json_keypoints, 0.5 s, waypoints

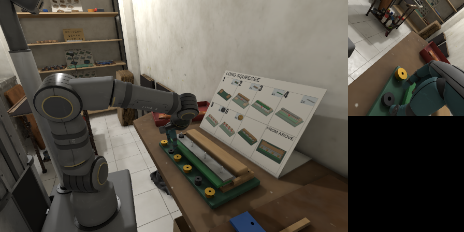R 350 71 904, 0 2 -100, -10 100 2, 21, tips 12 16 104, 13 63 105, 5 37 61. Base. Camera 204 -505 1280, 25 88 -40, 96 -29 -5
{"arm": {"points": [350.1, 68.4, 1023.6, 352.1, 50.2, 903.2, 348.2, 91.4, 904.0], "thumb": [12.4, 15.7, 104.3], "index": [12.7, 62.8, 105.4], "middle": [5.3, 36.6, 61.2]}, "base": [0.0, 0.0, 0.000]}

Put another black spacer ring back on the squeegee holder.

{"arm": {"points": [346.3, 66.3, 1010.5, 347.8, 49.7, 890.2, 344.1, 86.6, 890.8], "thumb": [12.4, 20.8, 104.3], "index": [12.7, 57.8, 105.4], "middle": [5.3, 36.6, 61.7]}}
